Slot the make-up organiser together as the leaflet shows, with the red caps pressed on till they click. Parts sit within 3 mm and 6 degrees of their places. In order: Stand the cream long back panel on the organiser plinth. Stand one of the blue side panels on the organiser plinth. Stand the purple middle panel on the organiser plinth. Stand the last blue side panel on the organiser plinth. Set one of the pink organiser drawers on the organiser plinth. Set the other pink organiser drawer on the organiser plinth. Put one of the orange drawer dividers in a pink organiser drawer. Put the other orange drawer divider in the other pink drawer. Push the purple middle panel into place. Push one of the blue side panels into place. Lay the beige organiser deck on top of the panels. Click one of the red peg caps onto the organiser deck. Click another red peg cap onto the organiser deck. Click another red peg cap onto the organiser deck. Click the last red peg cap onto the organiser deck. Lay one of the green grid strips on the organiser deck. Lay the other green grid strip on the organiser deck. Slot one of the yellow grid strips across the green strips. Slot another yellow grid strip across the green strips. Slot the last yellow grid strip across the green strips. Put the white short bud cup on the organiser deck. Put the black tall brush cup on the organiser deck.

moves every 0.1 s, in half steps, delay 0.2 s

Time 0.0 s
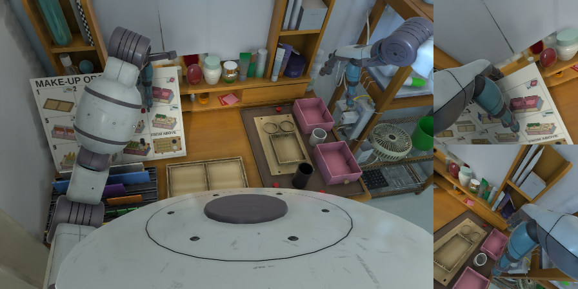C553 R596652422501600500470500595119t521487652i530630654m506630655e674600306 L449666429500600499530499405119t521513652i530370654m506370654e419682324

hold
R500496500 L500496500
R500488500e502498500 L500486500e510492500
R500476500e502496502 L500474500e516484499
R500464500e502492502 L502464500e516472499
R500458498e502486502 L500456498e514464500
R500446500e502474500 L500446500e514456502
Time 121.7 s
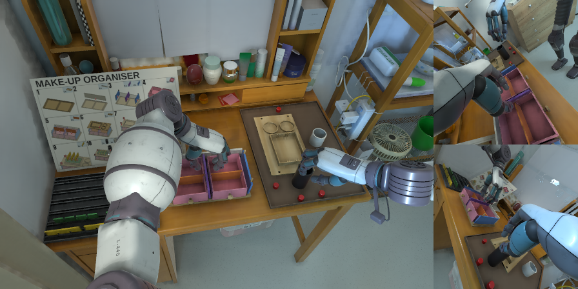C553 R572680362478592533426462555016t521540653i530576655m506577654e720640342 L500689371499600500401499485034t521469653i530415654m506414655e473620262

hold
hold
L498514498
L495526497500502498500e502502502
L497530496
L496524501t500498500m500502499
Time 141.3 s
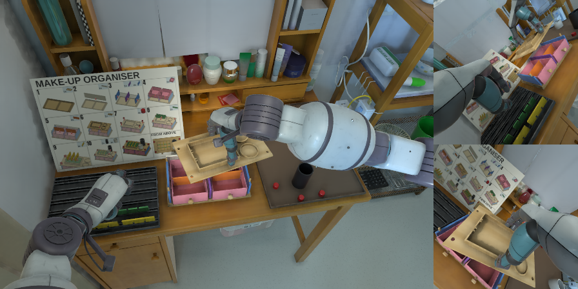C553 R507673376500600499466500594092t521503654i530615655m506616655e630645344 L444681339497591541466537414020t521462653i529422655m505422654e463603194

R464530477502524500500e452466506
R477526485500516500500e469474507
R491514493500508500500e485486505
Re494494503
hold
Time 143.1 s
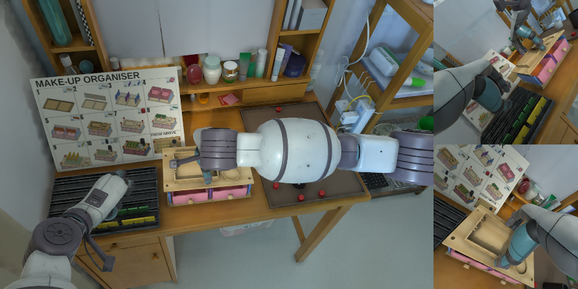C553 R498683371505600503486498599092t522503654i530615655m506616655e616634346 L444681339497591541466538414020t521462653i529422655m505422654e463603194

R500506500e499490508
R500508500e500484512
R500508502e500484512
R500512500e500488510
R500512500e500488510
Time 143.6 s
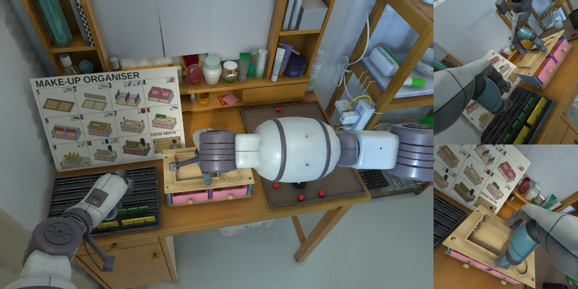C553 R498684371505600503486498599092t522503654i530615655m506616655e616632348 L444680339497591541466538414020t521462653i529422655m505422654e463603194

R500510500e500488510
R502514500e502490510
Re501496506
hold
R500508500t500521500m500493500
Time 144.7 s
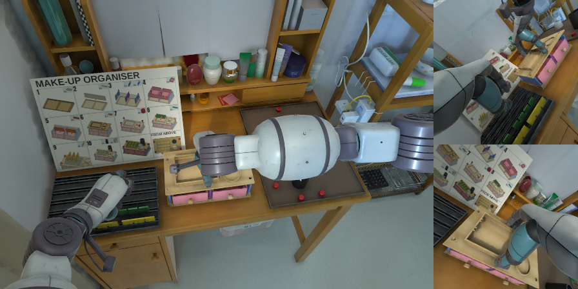C553 R498686371504600503486498599092t522503654i530615654m506616655e616628351 L444680339497591541466538414020t521462653i529422655m505422654e463603194

R502476500499498506500e515486518
R504482499499498506500e512494510
hold
hold
hold
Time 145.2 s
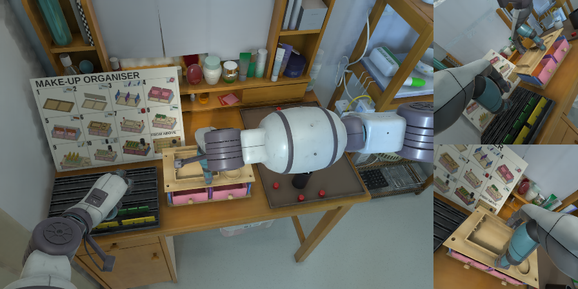C553 R498682371499600502485498599092t522503654i530615654m506616655e619624356 L444680339497591541466538414020t521462653i529422655m505422654e463603194

R500500500
hold
hold
hold
R500506500
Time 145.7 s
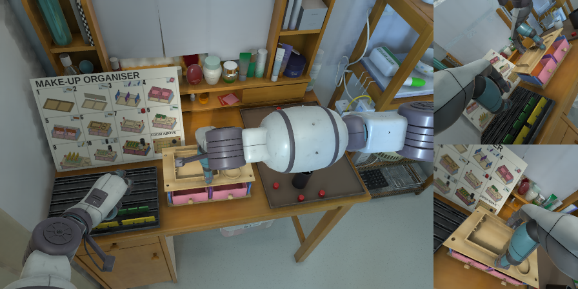C553 R498682371499600502484498599092t522503654i530615654m506616655e619624356 L444680339497591541466538414020t521462653i529422655m505422654e463603194

R500512500
hold
R500502498
R500502498t499521500
R500506500
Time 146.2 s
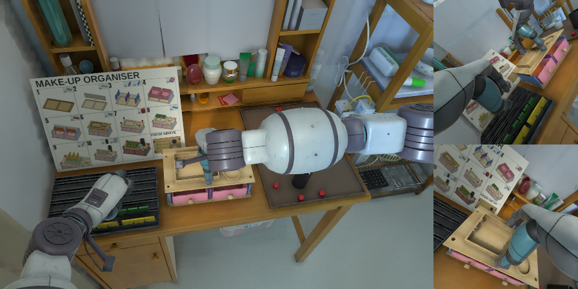C553 R498683371499600502485498599092t522503654i530615654m506616655e619625355 L444680339497591541466538414020t521462653i529422655m505422654e463603194

R500508500
R500508500
R500510500
R500512500
R500512500
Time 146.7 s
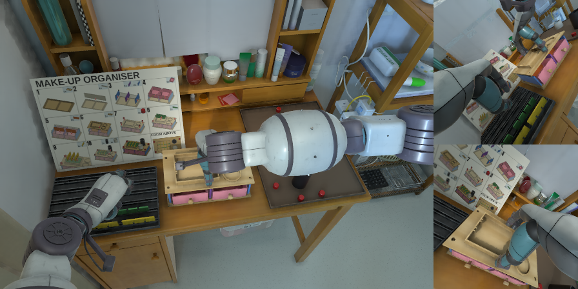C553 R498685371499600502485498599092t521503653i530615654m506616655e619626355 L444680339497591541466538414020t521462653i529422655m505422654e463603194

R502512500
R502514502
hold
hold
R500504500
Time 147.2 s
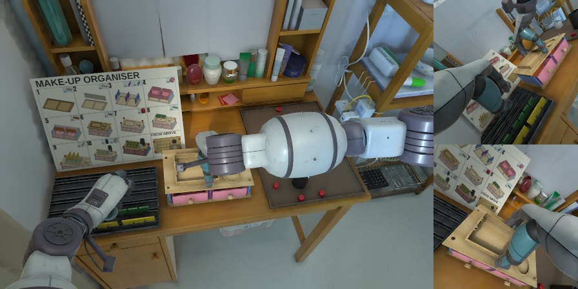C553 R498686371498600502485498599092t521503653i530615654m506616655e619627354 L444680339497591541466538414020t521462653i529422655m505422654e463603194

R500496500502500498500e497492505
R500486500e494480511
R498478500500502498500e490472514
R500476500499502496500e490470514
R500480500e492474511
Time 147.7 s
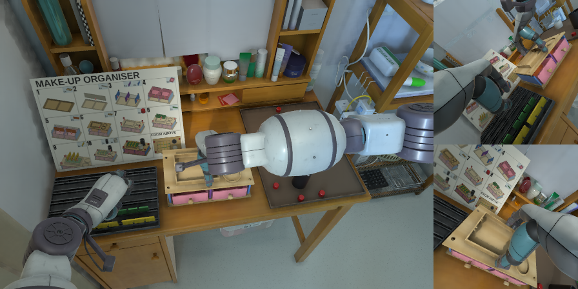C553 R498685371499600502485498599092t521503653i530615654m506616655e619625355 L444681339497591541466538414020t521462653i529422655m505422654e463603194

Re495482509
hold
Rt502521500i500485501
hold
hold
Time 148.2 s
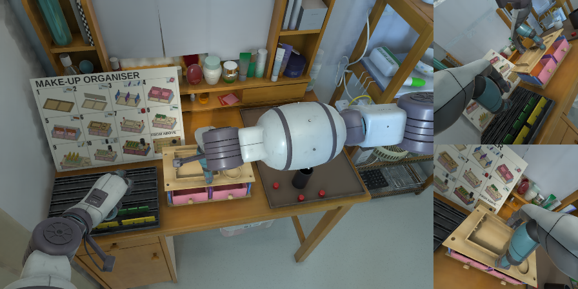C553 R498682371501600502486498599092t521503653i530615654m506616655e617620358 L444680339497591541466538414020t521462653i529422655m505422654e463603194

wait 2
R500506498500500498500
R498512498502500498500
R498510498502500498500
R500504500
R502502502
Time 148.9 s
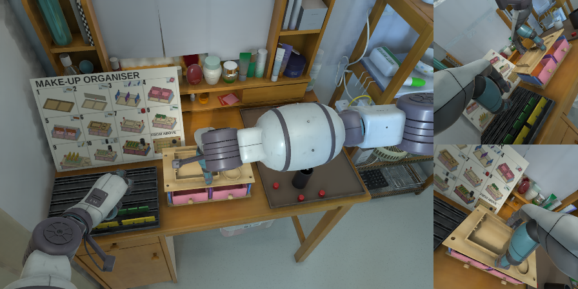C553 R498683371502600502485498599093t521503653i530615654m506616655e616620357 L444680339497591541466538414020t521462653i529422655m505422654e463603194

R502506502
R500508500
R500508500
R500510500
R500512500
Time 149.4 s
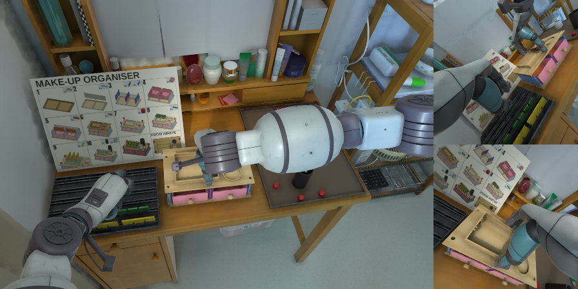C553 R498685371503600503485498599093t521503653i530615654m506616655e616621356 L444680339497591541466538414020t521462653i529422655m505422654e463603194

R500514500
R500512500
hold
hold
R502500500
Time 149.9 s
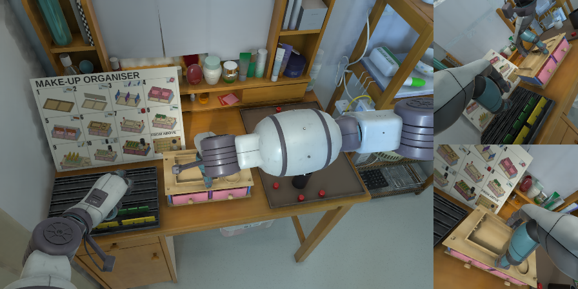C553 R498688371503600503485498599093t521503653i530615654m506616655e616622355 L444680339497591541466538414020t521462653i529422655m505422654e463603194

hold
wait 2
Rt500510501i500492501m500496500
R500498500t500501500i500499500m500499500
Rt500499500i500501500m500501500
R500498500
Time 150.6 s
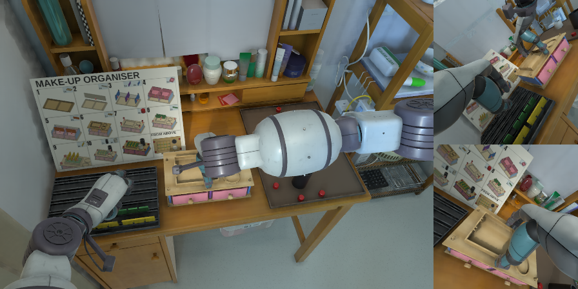C553 R498688371503600502485498599094t521502653i530615655m506616655e616623355 L444680339497591541466538414020t521462653i529422655m505422654e463603194

R500496500t500500501i500501500m500502500
R500494500t500499500i500501500
R500488500t500496500i500505500m500505500
R500482500t500491499i500508500m500507500
R500480500t500492500i500506500
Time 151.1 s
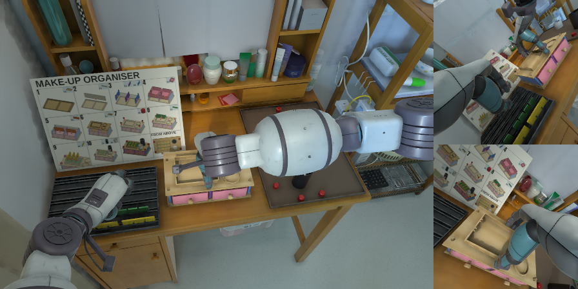C553 R498687371502600503485498599099t521499654i530619654m506619655e616622356 L444680339497591541466538414020t521462653i529422655m505422654e463603194

R500482500t500496500i500502500m500502500
hold
R498496500
hold
hold
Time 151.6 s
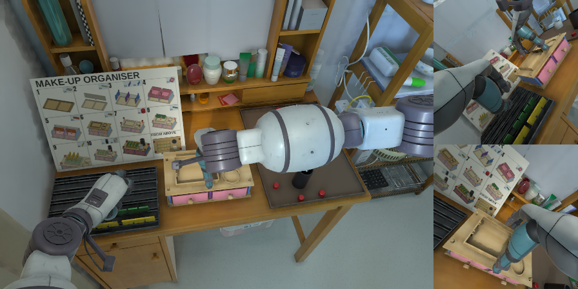C553 R498683371502600503485498599112t521492653i530624654m506624655e616621356 L444680339497591541466538414020t521462653i529422655m505422654e463603194

hold
Rt500499500i498501500m500492499
Rt500498499i496503499m500465491
Rt500496499i493504499m502439466
Rt501495499i494504499m503443448
Ri496502499m506468454
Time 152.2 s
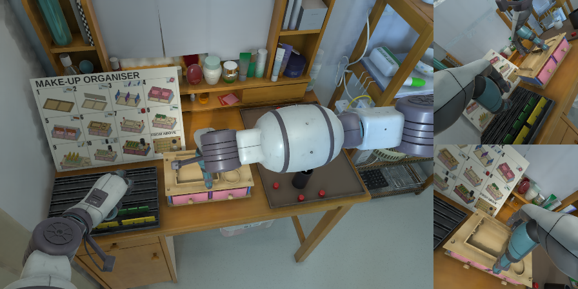C553 R498683371502600503485498599096t521490653i526627654m503587644e616621356 L444680339497591541466538414020t521462653i529422655m505422654e463603194

Rm503490473
Rt500499500m499498489
Rm500499494
hold
R504498499t499502501i499498501
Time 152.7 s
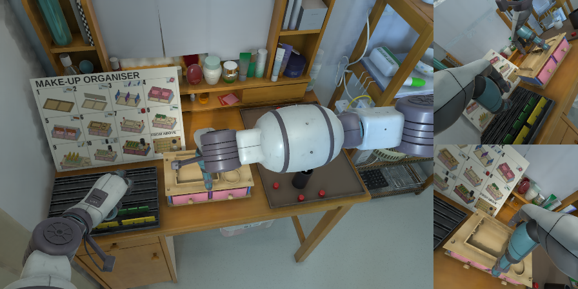C553 R498683371502600503485498599084t522486652i522626654m508555595e616621356 L444680339497591541466538414020t521462653i529422655m505422654e463603194

R520490499t499505501i499495500e521494515
R542482497500498500500t500508501i500491500e541494526
R572484494500496502500t500511501i500490500e573502535
R598494492498494502500t501512501i500490500e597510537
R612504492498494500500i500490500e609514535
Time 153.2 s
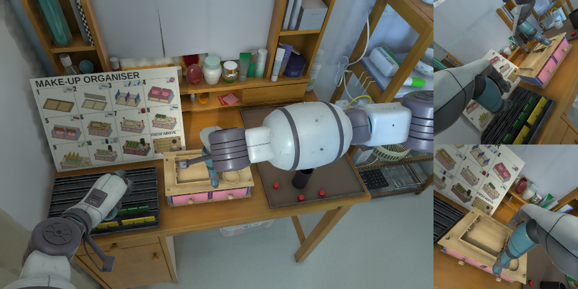C553 R506680370502600503484497599072t521493653i522616654m509554593e625621361 L444680339497591541466538414020t521462653i529422655m505422654e463603194

R612510492500496500500t500504499i500489500e608512529
R612522488500496500500t500501498i500489500e609514521
R610528488498494500500t500504499i500489500e610512515
R606538491498494500500t500508500i500489500e607512509
R602548492498496500500t499510500i500489500e600512502
